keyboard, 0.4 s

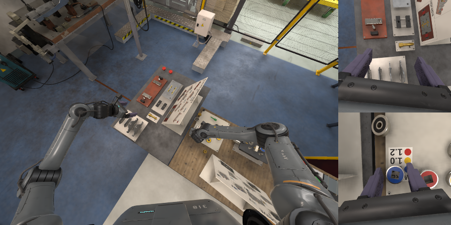R 214 914 197, 15 91 38, 93 0 -37, 52. L -256 681 290, 38 83 40, 69 3 -72, 94. Camera 931, 0 93 36, 100 0 0

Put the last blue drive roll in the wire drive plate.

R> x23
